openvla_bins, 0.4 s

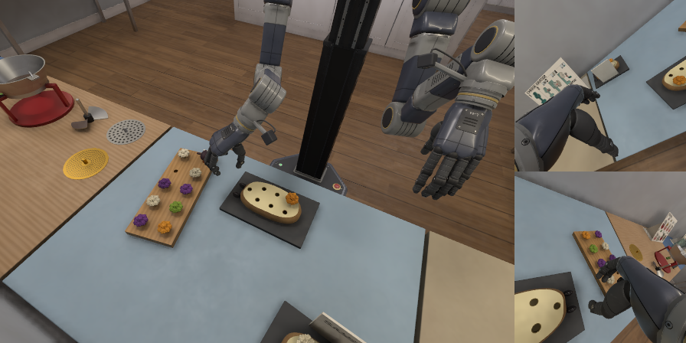R -84 -12 715, -2 63 78, -95 22 -20, 46, tips 15 16 124, 23 77 126, 6 77 125, -10 40 66, -22 39 60. L 344 -7 521, -2 63 78, 45 -69 57, 96, tips 15 12 123, 21 -106 124, 4 -106 125, -13 -107 122, -28 -104 102. Base. Camera 663, 2 -63 -78

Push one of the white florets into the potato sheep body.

66 115 146 128 128 128 123 128 128 128 128 128 128 128 128 128 128 128 128 128 128 128 128 128 128 128 128 128 255 128 128 128 128 128 128 128 128 128 128 128 128 128 128 128 128 128 128
